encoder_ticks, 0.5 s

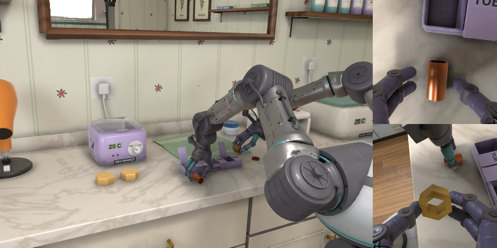R joints 125 11 36 78 15 -45 12, 402 22 898, 1 73 -68, 99 -12 -11, 20, tips 0 -16 95, 8 17 96, -8 15 97. L joints 129 -20 -12 81 32 -39 77, 442 132 820, 24 1 -97, 0 -100 -1, 33, tips 0 22 96, 8 -22 97, -8 -21 97. Torso joints 197. Camera -358 587 1224, 86 -44 -27, -45 -89 3
3475,2168,2461,2933,2224,1536,2180,20,0,-16,95,8,17,96,-8,15,97,3520,1821,1906,2971,2413,1608,2921,33,0,22,96,8,-22,97,-8,-21,97,197

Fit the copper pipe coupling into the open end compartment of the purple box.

3475,2168,2461,2933,2224,1536,2180,5,0,-6,92,8,8,94,-8,10,95,3504,1814,1899,2959,2417,1609,2942,33,0,23,96,8,-22,97,-8,-21,97,197
